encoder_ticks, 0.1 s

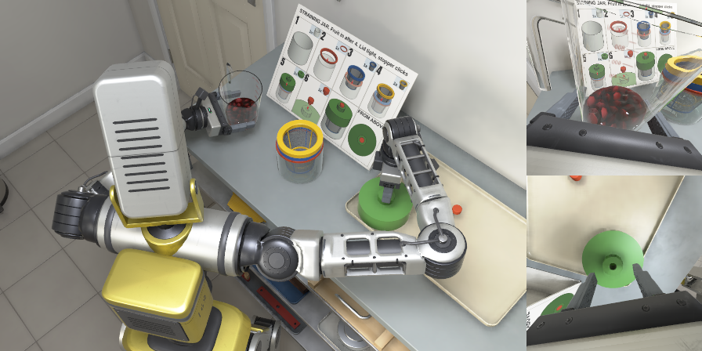R joints -46 98 49 108 96 -90 -64, 372 -414 113, 0 0 -100, -100 3 0, 64. L joints 33 23 -34 100 57 -40 150, 562 15 107, 61 -75 -26, -79 -58 -21, 100. Torso joints 423. Base. Camera -415 -371 1229, 55 20 -81, 24 -97 -7
1520,3167,2606,3279,3143,1019,1321,64,2423,2314,1659,3184,2700,1597,3757,100,423,0,0,2048

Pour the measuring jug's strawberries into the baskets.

1521,3166,2607,3279,3143,1017,1321,64,2441,2298,1639,3180,2652,1605,3759,85,423,0,0,2048
